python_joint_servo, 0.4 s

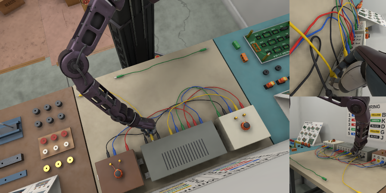R joints 19 73 -70 81 34 13 -19, 416 -406 41, 54 -29 -79, 47 88 0, 1, tips 13 29 104, 13 50 105, 6 37 57, -8 35 50, -17 34 45. Torso joints 790. Base. Camera 544 -514 965, -28 23 -93, 72 69 -5
arm.servo_j([0.339, 1.270, -1.214, 1.419, 0.600, 0.229, -0.337])
arm.gripper.move(0.001)
arm.move_thumb(0.013, 0.029, 0.104)
arm.move_index(0.013, 0.050, 0.105)
arm.move_middle(0.006, 0.037, 0.057)
arm.move_ring(-0.008, 0.035, 0.050)
arm.move_little(-0.017, 0.034, 0.045)
torso.move(0.790)
base.move(0.000, 0.000, 0.000)

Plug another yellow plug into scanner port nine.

arm.servo_j([0.351, 1.267, -1.225, 1.411, 0.593, 0.231, -0.327])
arm.gripper.move(0.000)
arm.move_thumb(0.013, 0.034, 0.103)
arm.move_index(0.014, 0.045, 0.104)
arm.move_ring(-0.009, 0.035, 0.050)
arm.move_little(-0.018, 0.034, 0.045)
